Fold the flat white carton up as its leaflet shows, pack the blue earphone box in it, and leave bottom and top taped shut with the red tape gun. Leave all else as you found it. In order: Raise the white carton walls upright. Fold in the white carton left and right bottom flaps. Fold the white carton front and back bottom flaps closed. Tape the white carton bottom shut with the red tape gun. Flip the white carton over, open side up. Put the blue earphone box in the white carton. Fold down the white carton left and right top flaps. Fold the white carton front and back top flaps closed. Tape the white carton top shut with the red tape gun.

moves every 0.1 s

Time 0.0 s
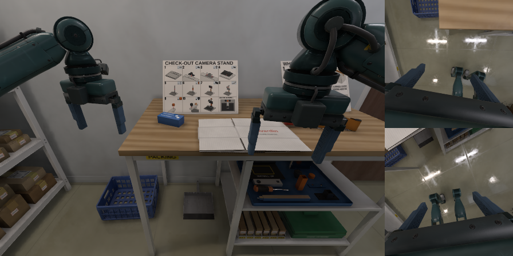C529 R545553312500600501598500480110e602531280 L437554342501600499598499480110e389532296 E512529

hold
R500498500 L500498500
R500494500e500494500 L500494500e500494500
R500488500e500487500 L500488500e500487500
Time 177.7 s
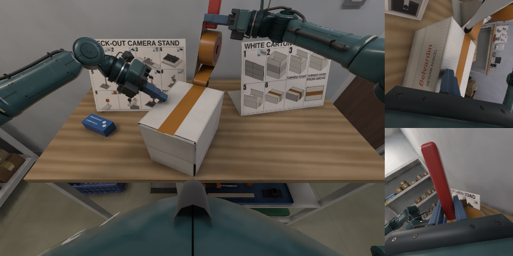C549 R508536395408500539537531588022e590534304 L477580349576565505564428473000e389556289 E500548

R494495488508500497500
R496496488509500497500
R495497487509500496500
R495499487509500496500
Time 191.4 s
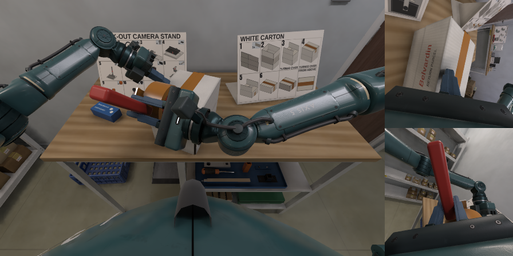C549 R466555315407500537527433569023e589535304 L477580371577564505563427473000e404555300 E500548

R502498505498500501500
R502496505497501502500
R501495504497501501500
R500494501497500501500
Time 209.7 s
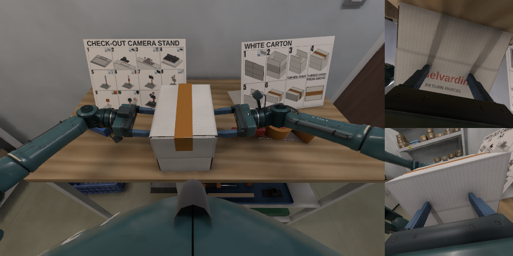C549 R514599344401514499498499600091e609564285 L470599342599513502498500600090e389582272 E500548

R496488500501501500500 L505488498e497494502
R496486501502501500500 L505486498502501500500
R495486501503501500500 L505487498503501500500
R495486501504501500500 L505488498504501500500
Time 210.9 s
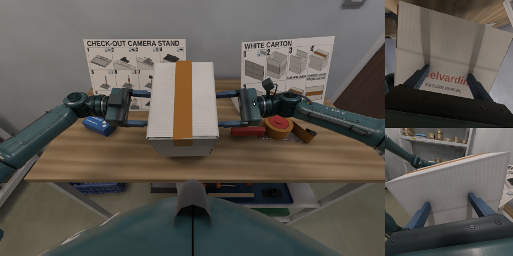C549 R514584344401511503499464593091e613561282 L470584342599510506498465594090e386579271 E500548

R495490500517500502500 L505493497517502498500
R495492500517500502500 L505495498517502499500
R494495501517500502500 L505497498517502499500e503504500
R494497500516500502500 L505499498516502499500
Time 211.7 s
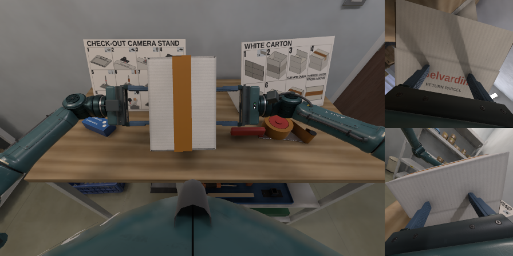C549 R513580344400505504498426567091e612566280 L470581342600503506498426568090e388583269 E500548

R495498500516499502500 L505501499516502500500
R495498499517499502500 L505501498517502499500
R495499499517499502500 L504501498517502499500
R495499500517499502500 L504500499517502500500
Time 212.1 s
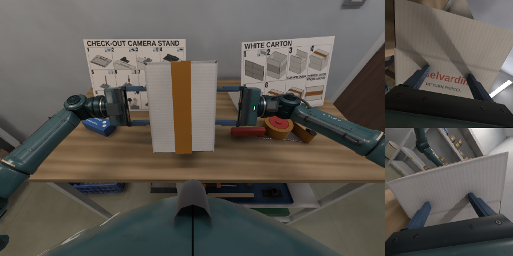C549 R513580344400502503499410544091e611569280 L470581342600500504498410544090e391586269 E500548

R495498500516499501500 L504500499517502500500
R495498499516499501500 L504501499516502500500
R495499498517498501500 L505501499517502500500e505503504
R495499499517498501500e496504503 L505501500517502500500
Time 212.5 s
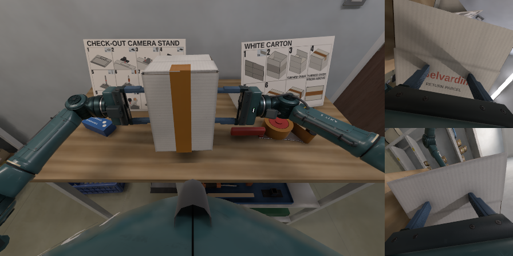C549 R513579343400501501499402520090e610572279 L470581342600499502499402520090e393588269 E500548

R495499499517498501500 L504501500516503500500
R495499499516498501500 L504501500516503500500
R495500499517497501500 L504501499517503501500
R495500499517497501500 L504501499517503501500
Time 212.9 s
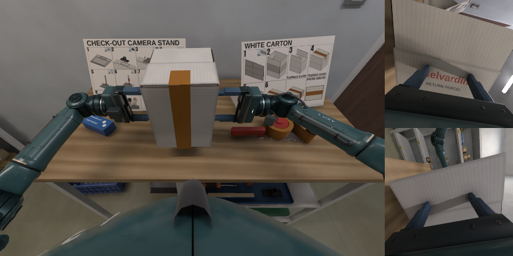C549 R513579343400501497500400494090e608573280 L469581343600499498499400495090e395589271 E500548

R495500499517497500500 L504503499517503501500
R495501499517496500500 L505504499517504501500
R495502498517496500500 L505505499517504501500
R495502498517496499500 L504505499516504502500
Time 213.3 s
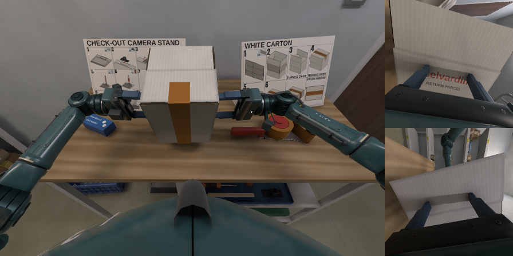C549 R513581342400503494499405469090e606575281 L469582343600501494499405470090e398590272 E500548

R495502498516496499500 L504505499516504502500
R495503499516496499500 L504506499516504502500
R495504498516496499500 L505506499516504503500
R496504499517496499500 L505505499517503503500e502497505
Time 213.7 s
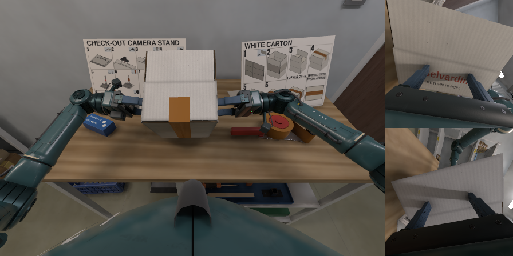C549 R513583342401507490499415447090e604576282 L469584343599505489499415448090e400590274 E500548

R495504499516496498500 L504506500516503503500
R495504499515496498500 L504506500516503503500
R495505498516497498500 L505507499516503503500
R495505498516497497500 L505507499516503504500
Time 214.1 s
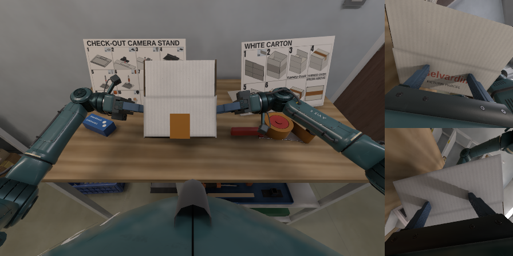C549 R513586342402513488499430428090e603576283 L469587343598512487499430429090e400590275 E500548

R495505498516497497500 L504507500516503504500
R495505498516497497500 L504507500516502504500
R495506497517497497500 L504508499516502504500
R495507498517497497500 L504509499517502505500
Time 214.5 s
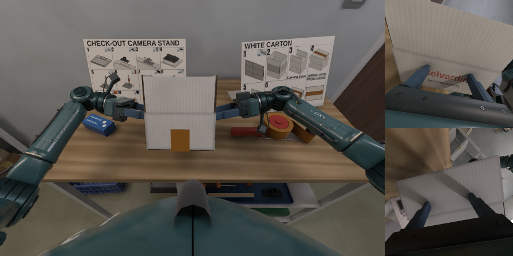C549 R513588341403520488499447415090e603576283 L468589343597519487499446416090e400590276 E500548

R495508498516497497500 L504509500516501505500
R494508498516498497500 L503509500515501504500
R494508498515498496500 L503510500515501504500
R495509498514498496500 L504510500514501504500
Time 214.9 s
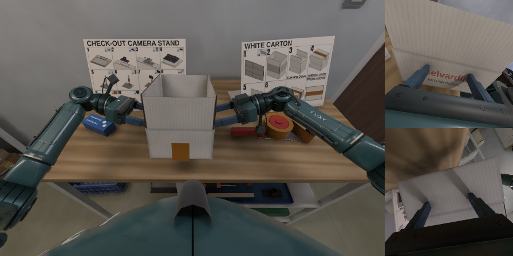C549 R513593341405529492499471404090e604576282 L468593343595528490499470404090e400590274 E500548

R495509498513498497500 L504510500513500504500
R495509499511499497500 L504510500511500504500
R494508499509499497500 L503510500509500504500
R495509499508499497500 L504511500508500504500
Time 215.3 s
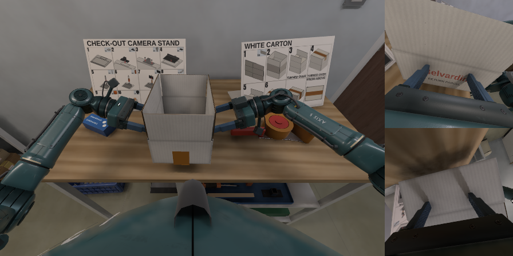C549 R513597341406535496500487401090e604577281 L468597343594535495499486401090e399591273 E500548

R495510498507499497500 L504511500507500503500
R494510498506499497500 L504512500506500503500
R494510498506499497500 L504512500505500503500
R495510498505499498500e500500500 L505512500505499503500
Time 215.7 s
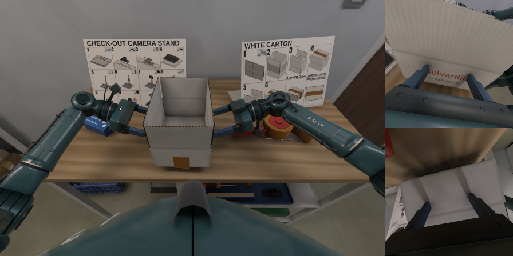C549 R513602341408540499500496400090e605577281 L467602343592540497499495400090e399592271 E500548

R495511498505499498500 L505512499504499502500
R494511498503499498500 L504512500503500502500
R494511498502500498500 L504512500502500502500e499500498
R494507498 L505507500
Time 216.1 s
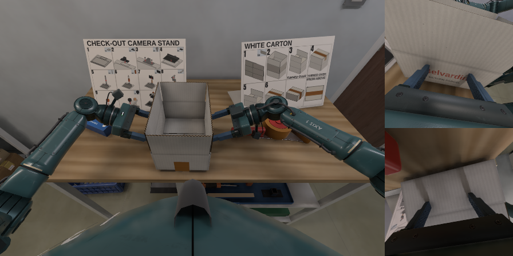C549 R513607341410543500500500400090e605578280 L467607343590543499499499400091e398592270 E500548

R494502499501499500500
L505500500500499500500
hold
hold
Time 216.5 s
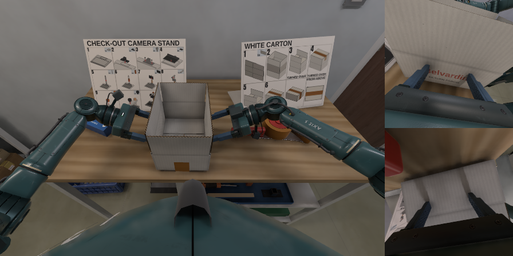C549 R513607341410543500500501400090e604578281 L467607343590544500500500400091e398592270 E500548

R495502498 L505502500
R495505498 L505505500
R495506498 L505506500
R495505498 L505505500
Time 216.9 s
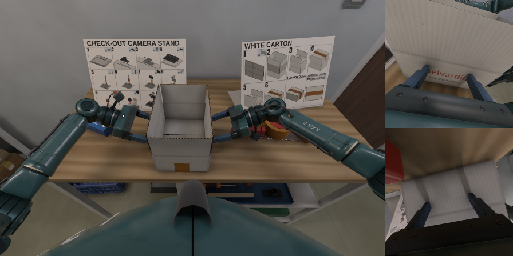C549 R513609341410543500500501400090e604578280 L467609343590544500500500400091e398593269 E500548

R495504498 L505504500
R495503498 L504503501
R497503496 L504502502
R498502494 L502502503
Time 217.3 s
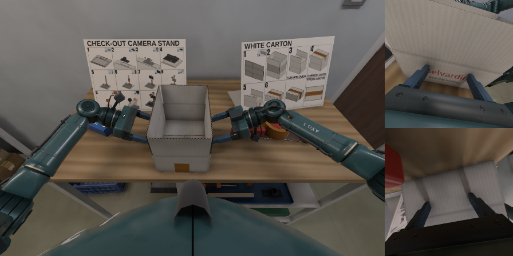C549 R513610341410543501500501400090e604579280 L467610343590543499499499400091e399593270 E500548

R500502491 L500502506
R501501489 L497501509
R503500490 L496500510
R504500491 L496500509
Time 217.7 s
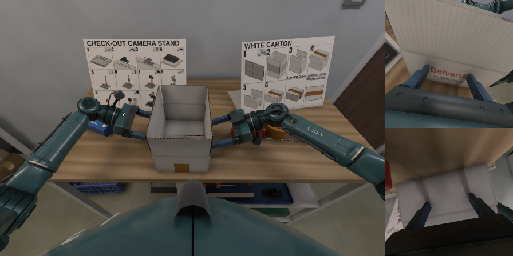C549 R513610337410543500500501400090e606579277 L466610347590543500500499400090e400592272 E500548

R503500491 L496500509
R502500492 L496501509
R501500492 L497501508
R501499492 L498500508
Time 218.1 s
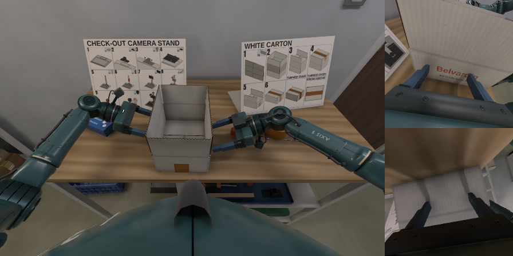C549 R514610333410543500500501400090e609579275 L464610351590543500500499400090e401591275 E500548

R502500493 L498500508
R501500493 L498500507
R500500495 L499500505
R501500497 L499501503
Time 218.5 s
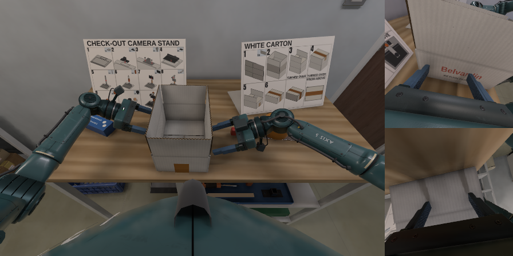C549 R515610330410543500500501400090e610578273 L464610353590543500500499400090e403590278 E500548

R501500498 L498501502
R502500498 L497500502
R504500498 L496499502
R505500497 L494499502
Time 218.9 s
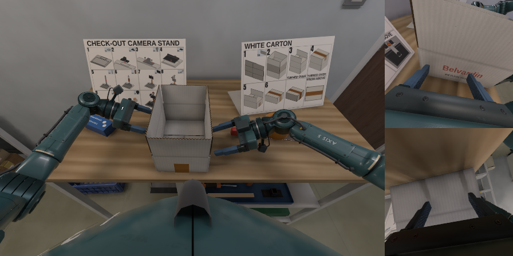C549 R516610330410543500500501400090e611578272 L463610354590543500500499400090e403590278 E500548

R506500496 L493500503
R507500497 L493500503
R505500498 L496500502
hold
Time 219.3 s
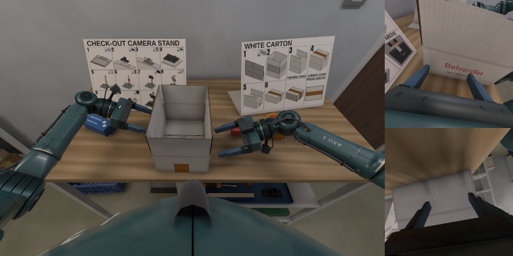C549 R518610328410543500500501400090e613577270 L460610355590543500500499400090e403589279 E500548

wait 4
L500501500
hold
hold
hold
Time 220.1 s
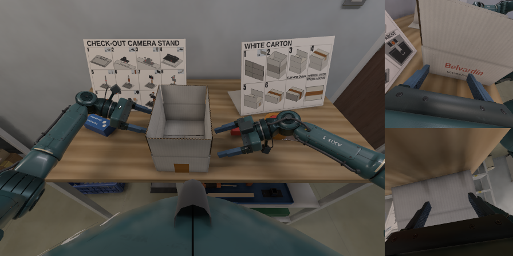C549 R518610328410543500501501400090e613577270 L460610355590543500500499400090e403589279 E500548

R499500495500500500460 L505496503500500500460
R499499491500500500460 L510493506500500500460
R500498489500500500460 L510493508500500500460
R499498489 L507496508500500500460
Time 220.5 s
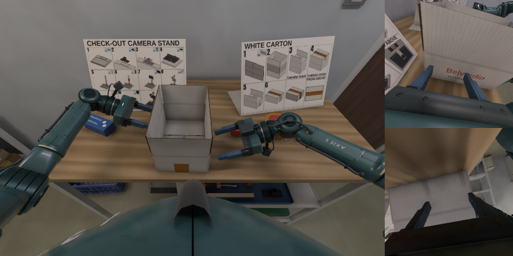C549 R518610325410543500501501400090e615577268 L463608358590543500500499400069e405588282 E500548

R498498489 L504498510500499500460
R498499489 L501498512500497500460
R499499488500500500460 L501499514500496500460
R498500486499500500460 L501500515500496500460
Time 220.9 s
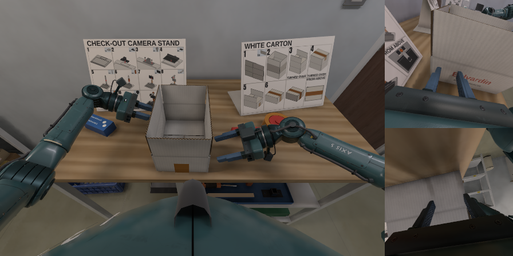C549 R517609320410543500500501400064e617576266 L464607363590543503504499400033e407586285 E500548

R498500486499500500460 L500501516500496500467
R497499487500500500460 L501502515500496500500
R494499492500500500460 L505501509
R491500497500500500463 L509501503
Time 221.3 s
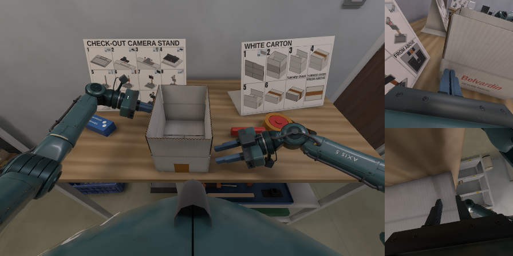C549 R516609315410543500500500400033e618575263 L465608368590543507508499400001e410585288 E500548

R491500500 L509501501
R493500500 L506500500
R494500499 L505500501
R494500497 L506500503
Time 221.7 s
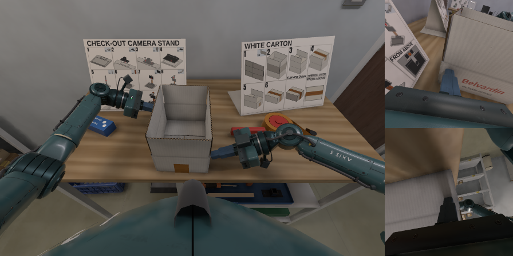C549 R512609314410543500501500400000e617576265 L468608369590543507509499400000e412585289 E500548

R493500496 L507500504
R491500495 L508500505
R489500494 L509500506
R489499494 L509500506
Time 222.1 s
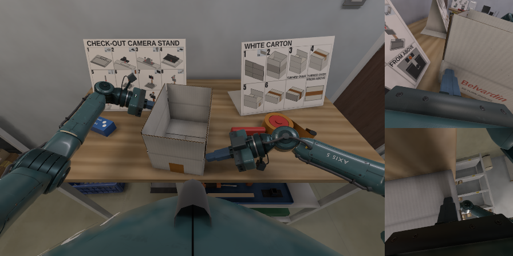C549 R508609312410543500500500400000e616577266 L471608371590543507509499400000e415584291 E500548

R488500493 L509500505
R488500494 L509500505
R490500495 L508500505
R490501495 L508500504
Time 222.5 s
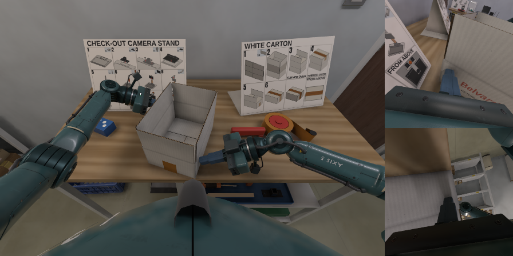C549 R504609309410543500500500400000e614578267 L475608374590543507508499400000e418583293 E500548

R490501495e497500505 L508500503
R491501495 L507500502
R494500497 L505500502
R496500498
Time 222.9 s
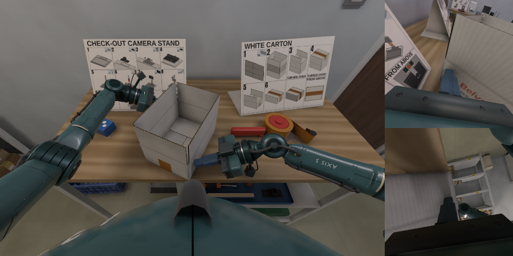C549 R500609307410543500500500400000e613578269 L478608375590543507508499400000e420582295 E500548

R500500498 L499501501
R504500498 L496501502
R508500497 L493499503
R509500496 L491499504
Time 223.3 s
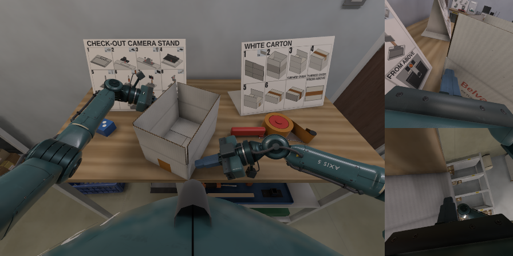C549 R501609307410543500500500400000e614577268 L477608375590543507508499400000e420581295 E500548

L494499503
R502500499 L498500501
hold
R500500500
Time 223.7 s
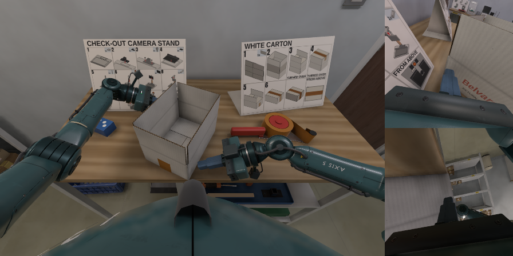C549 R503609306410543500500500400000e615577266 L475608376590543507508499400000e420580296 E500548

R500500501500500500540 L499500500500500501540
R503497502500501499540 L496498498501500502540
R506493504500501498540 L491494496501501504540
R511488507499502496540 L483490493501503507540
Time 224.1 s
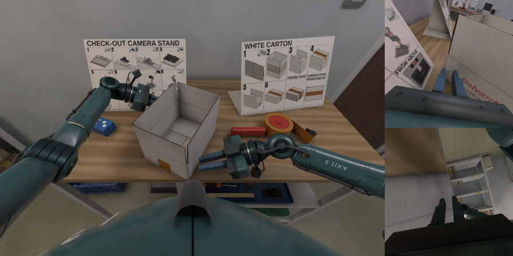C549 R504608307410544501499500400021e616575267 L473607375589546507508500400020e418581295 E500548

R516483510499503494535 L476487491502504510540
R519481512499503493500 L474488490502505512540
R518483513498503493500 L474491491501505513540e481486500
R517486514498503493500 L475495492502505513533
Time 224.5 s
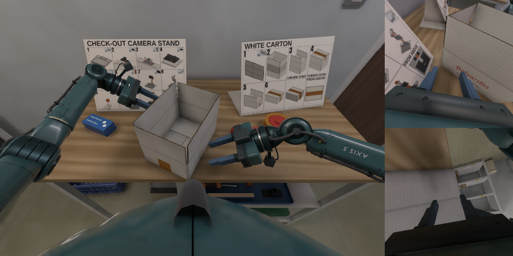C549 R511600312415553504495499400056e620568267 L462602372580561503501504400056e410576294 E500548

R517489515498503492500 L475498491502506513500
R517492515498504491500 L476499492502506512500
R516493516498504491500 L477500493502505512500
R516494517498504490500 L478500493502505513500
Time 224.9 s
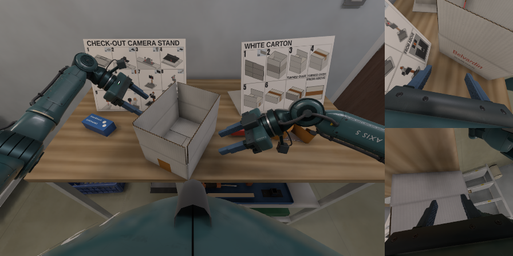C549 R519596318423564506489496401056e621562270 L451601368566575499492506401080e404572293 E500548

R515494516498504490500 L480501493502505513500
R515494516498504490500 L480501494502505513500
R515494516498504491500 L480500494502505513500
R515495517498504491500 L479500495502505512500
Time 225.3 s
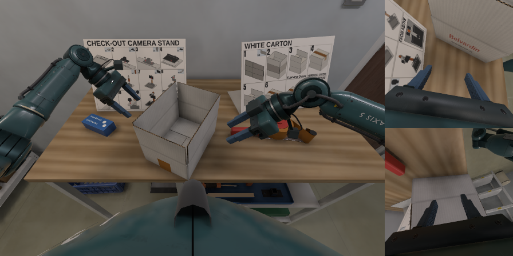C549 R525593325433574508483496402056e620559274 L444601365552585497484507402080e400568293 E500548

R514495518498505490500 L478500495501505512500
R513496519498505490500 L476500496501505513500
R513496520497504490500 L475501495502505513500
R514496521497504490500 L474501495502505513500
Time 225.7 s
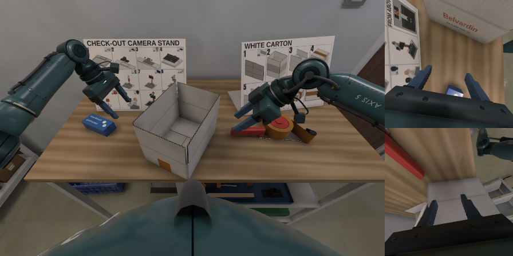C549 R531592333445583510475495403056e617555280 L433601363534594496475505403080e397565292 E500548

R513497521498504490500 L473501497502505513500
R513498521498504490500 L471505497502505513500
R512499522498504491500 L470510496502505512500
R511499522499504491500 L469514497502505512500
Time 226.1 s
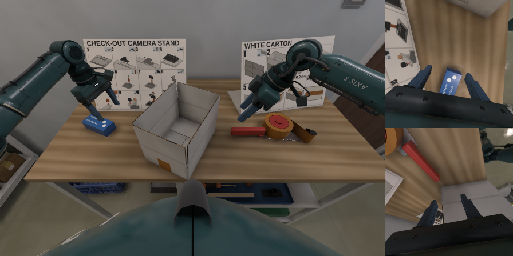C549 R538590344460591509468496405056e612553286 L419604361513599498466502406080e393563289 E500548

R510500519499504491500e488490514 L470516498502504511500
R507501514499503493500 L477513498501503509500
R504500510499502496500 L485508498501502506500
R502500505 L493504499
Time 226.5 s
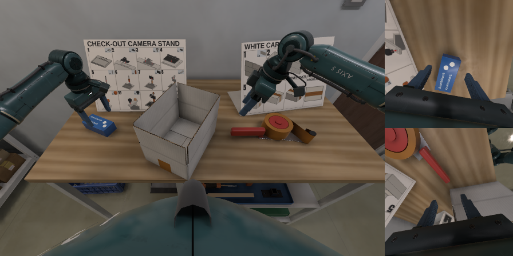C549 R541591350470595509464497407056e607550291 L410610360500600499461499408080e390563287 E500548

hold
R500500500 L500499500
hold
hold
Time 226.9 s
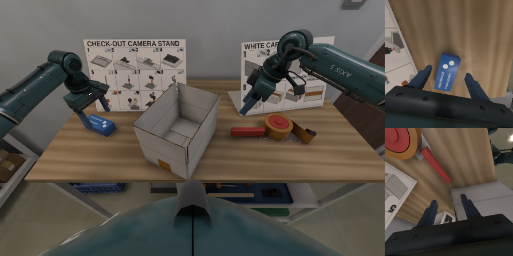C549 R541591351470595509463497407056e607550291 L408610360499600500461499408080e390563287 E500548

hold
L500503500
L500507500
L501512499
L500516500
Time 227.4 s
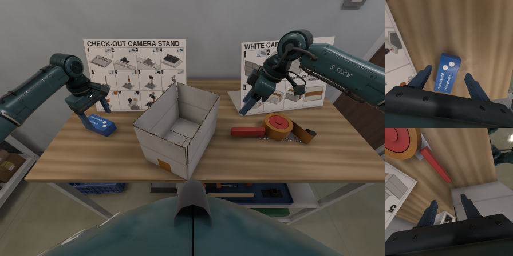C549 R541591351470595509463497407056e607550291 L409613360499600500461499408080e390565286 E500548

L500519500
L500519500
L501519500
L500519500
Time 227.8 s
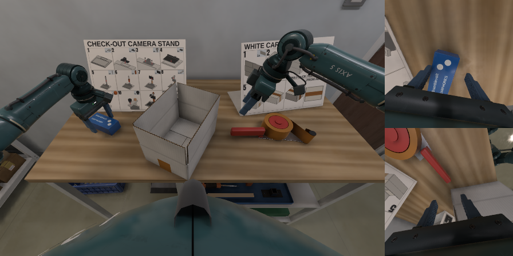C549 R541591351470595509463497407056e607550292 L409619361499600501461501408080e391567286 E500548

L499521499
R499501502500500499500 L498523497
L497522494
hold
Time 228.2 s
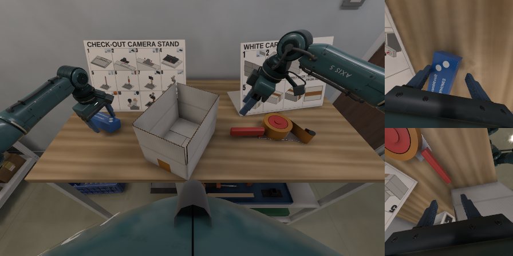C549 R541591351471595509463498407056e607550292 L409620363501600506461506408083e390568286 E500548

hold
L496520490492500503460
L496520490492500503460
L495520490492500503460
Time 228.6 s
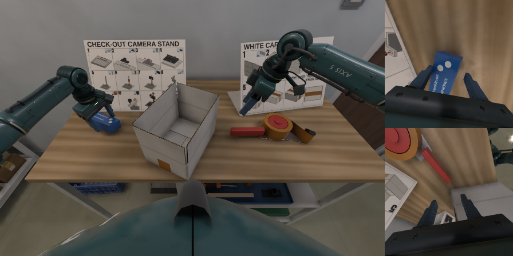C548 R541591351471595510463498407056e607550292 L409620363501600507461507408071e390568285 E500548

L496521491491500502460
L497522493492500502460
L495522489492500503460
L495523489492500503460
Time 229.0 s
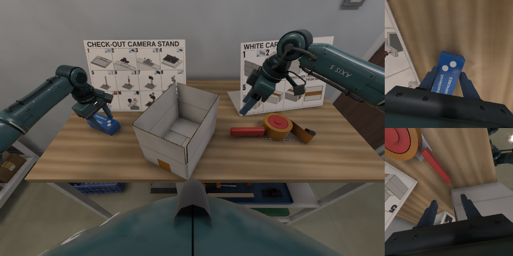C548 R541591351471595510463498407056e607550292 L409619363502600507461507408052e390568286 E500548

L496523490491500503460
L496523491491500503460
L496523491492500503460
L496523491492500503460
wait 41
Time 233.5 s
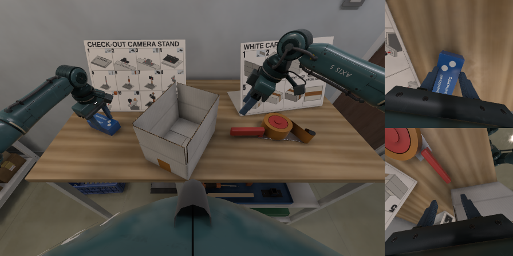C548 R541591351471595510463498407056e607550292 L409619363501600507461507408050e390568286 E500548

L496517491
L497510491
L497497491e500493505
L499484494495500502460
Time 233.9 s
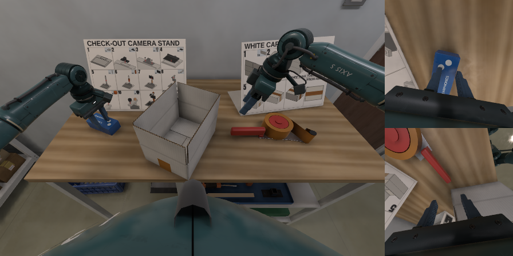C549 R541590351471595509463498407056e607550291 L409617360499600501461501408029e390566285 E500548

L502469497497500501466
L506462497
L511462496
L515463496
